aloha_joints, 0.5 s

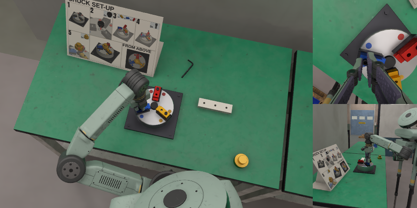R joints -73 108 63 118 61 104 -76, 586 55 968, 0 0 -100, 38 -93 0, 9. Torso joints 568. Base. Camera 124 72 2256, 34 -7 -94, -16 -99 1
[-1.271, 1.880, 1.095, 2.064, 1.060, 1.815, -1.321, 0.07, 0.568, 0.000, 0.000, 0.000]

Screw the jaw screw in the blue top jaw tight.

[-1.261, 1.865, 1.092, 2.061, 1.072, 1.827, -0.186, 0.00, 0.568, 0.000, 0.000, 0.000]
